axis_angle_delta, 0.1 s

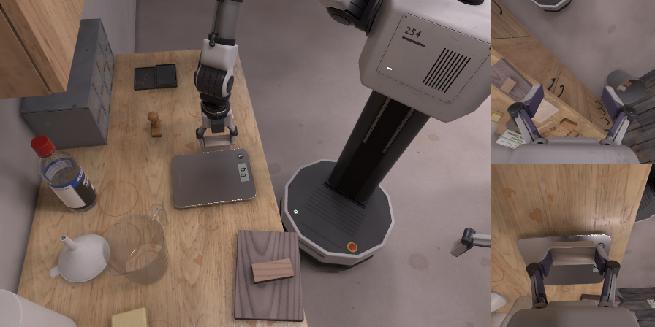R 511 -363 74, -1 -1 -100, -70 72 1, 69. L 564 248 255, 0 0 -100, 0 100 0, 96. Camera 940 -10 764, -49 -29 -82, -58 82 5

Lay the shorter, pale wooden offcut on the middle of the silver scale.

right position: 5.2 1.4 -0.6; rotation: 0.09 -0.69 -0.72 1.3; gripper: 6.0
left position: 0.0 0.0 0.0; rotation: -0.96 -0.26 0.03 0.1
